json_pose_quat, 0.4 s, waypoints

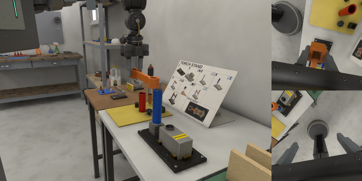R 383 -53 497, 0 0 -100, 0 -100 0, 110. L 462 306 266, -1 1 -100, 86 51 0, 38. Camera 533 -470 432, -8 95 -30, 100 9 0
{"right": {"position": [0.383, -0.053, 0.497], "rotation": [0.000, -1.000, 0.000, 0.000], "gripper": 0.110}, "left": {"position": [0.462, 0.306, 0.266], "rotation": [0.005, -0.496, -0.868, 0.000], "gripper": 0.038}}

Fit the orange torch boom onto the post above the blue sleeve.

{"right": {"rotation": [0.000, -1.000, 0.001, 0.000]}, "left": {"position": [0.559, 0.262, 0.293], "rotation": [-0.002, -0.496, -0.868, 0.000], "gripper": 0.028}}
